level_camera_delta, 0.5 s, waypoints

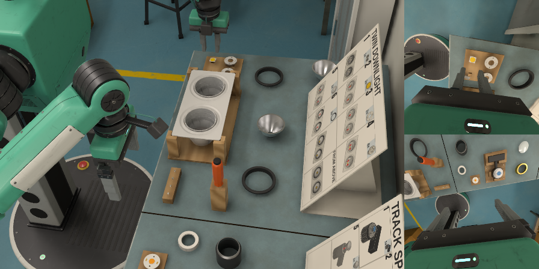R -194 749 599, 0 100 0, -19 0 -98, 110. L -36 992 1257, 0 100 0, 98 0 -21, 30. Base. Camera 1868, -5 74 67, 100 6 0

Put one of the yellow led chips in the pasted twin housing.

R500501500500500500500 L503552514500507500500 B500500500
